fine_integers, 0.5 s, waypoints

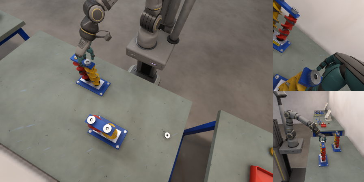R 458 -155 1013, 0 0 -100, 96 -27 0, 30, tips 12 10 105, 13 69 106, 5 36 62. Base. Camera 707 188 1502, -41 -12 -90, -44 89 8
45789,-15459,101342,25035,18966,49,3048,1227,959,10470,1309,6887,10568,545,3647,6233,0,0,0

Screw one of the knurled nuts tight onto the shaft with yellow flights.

45724,-15452,101339,25036,18966,47,1808,1262,1764,10473,1247,5842,10571,547,3676,6164,-10,-23,-6
